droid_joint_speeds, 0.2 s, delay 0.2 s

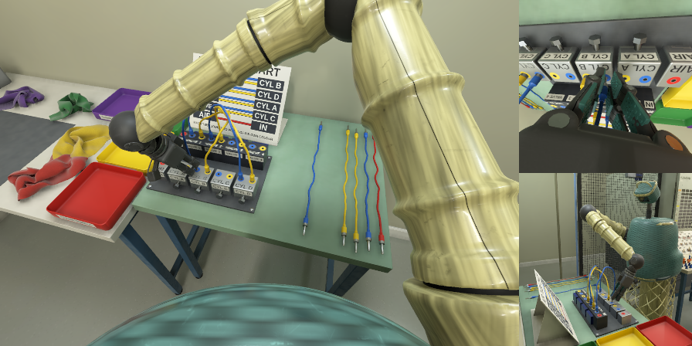R joints 115 -6 64 103 91 78 -42, 617 224 919, 39 -26 -88, 56 83 0, 13. Torso joints 608. Camera 128 1 1453, 65 1 -76, 2 -100 0

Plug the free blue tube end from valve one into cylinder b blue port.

[-0.12, 0.20, 0.13, -0.04, 0.20, -0.11, -0.25, 0.75, 0.000]
